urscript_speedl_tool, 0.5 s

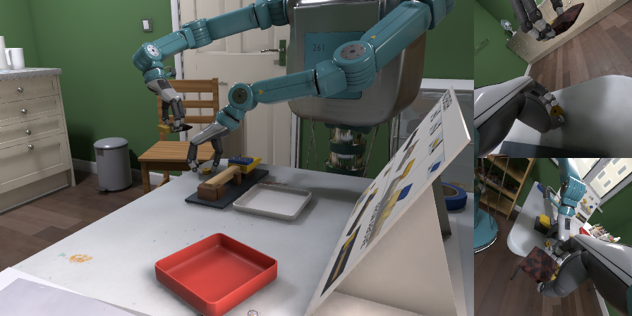R -197 246 1112, 0 100 0, 61 0 -80, 51, tips 15 12 124, 21 78 126, 4 78 125. L -90 342 992, 0 100 0, 100 0 4, 19, tips 15 -30 124, 21 -65 125, 4 -64 125. Base. Camera 1098, -1 30 95, 100 2 0

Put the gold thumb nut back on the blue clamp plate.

speedl(in_tool([0.000, 0.000, 0.000, 0.00, 0.00, 0.00]), a=5) # right
rq_move(160) # right
set_thumb([0.000, 0.000, 0.000]) # right
set_index([0.000, 0.000, 0.000]) # right
set_middle([0.000, 0.000, 0.000]) # right
speedl(in_tool([0.000, 0.000, -0.034, 0.00, 0.00, -0.02]), a=5) # left
rq_move(243) # left
set_thumb([0.000, 0.000, 0.000]) # left
set_index([0.000, 0.000, 0.000]) # left
set_middle([0.000, 0.000, 0.000]) # left
set_base([0.000, 0.000, 0.000])
